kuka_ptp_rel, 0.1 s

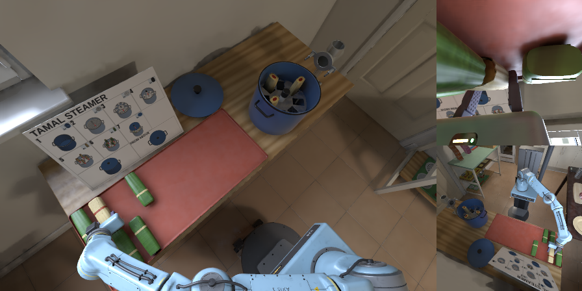R joints -54 88 -45 32 7 46 36, 694 497 842, 61 0 -79, 0 100 0, 45. Torso joints 580. Base. Camera 457 237 1655, 23 -30 -93, -65 -76 8

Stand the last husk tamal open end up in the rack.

PTP_REL {A1 -0.10, A2 -0.31, A3 0.06, A4 0.32, A5 -0.01, A6 -0.01, A7 -0.15}
GRIP(35.0)
